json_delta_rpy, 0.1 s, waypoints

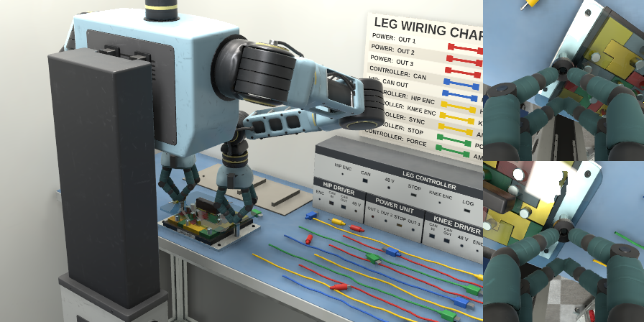R 266 -2 73, 2 1 -100, 47 -88 0, 8, tips 19 -12 130, 19 13 130, -19 5 128, -19 -5 128. L 267 185 73, 1 1 -100, 47 -88 -1, 8, tips 18 11 130, 19 -13 130, -19 -5 128, -19 5 128. Base. Camera -854 -944 787, 72 59 -37, 64 -77 1

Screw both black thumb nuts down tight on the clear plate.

{"right": {"position": {"x": 0.0, "y": 0.0, "z": -10.0}, "rotation": {"roll": -0.4, "pitch": 0.8, "yaw": -0.2}, "grip": 0.00, "thumb": {"thumb_x": 0.0, "thumb_y": 16.6, "thumb_z": -7.4}, "index": {"index_x": 0.0, "index_y": -23.5, "index_z": -11.5}, "middle": {"middle_x": 0.0, "middle_y": -16.4, "middle_z": -9.4}, "ring": {"ring_x": 0.0, "ring_y": 17.7, "ring_z": -9.9}}, "left": {"position": {"x": -1.3, "y": 1.5, "z": -10.0}, "rotation": {"roll": -0.3, "pitch": 0.8, "yaw": 0.0}, "grip": 0.00, "thumb": {"thumb_x": 0.0, "thumb_y": -16.4, "thumb_z": -7.4}, "index": {"index_x": 0.0, "index_y": 25.5, "index_z": -13.0}, "middle": {"middle_x": 0.0, "middle_y": 17.4, "middle_z": -10.0}, "ring": {"ring_x": 0.0, "ring_y": -17.5, "ring_z": -10.0}}, "base": {"forward": 0.1, "left": -0.1, "turn_left": 0.0}}
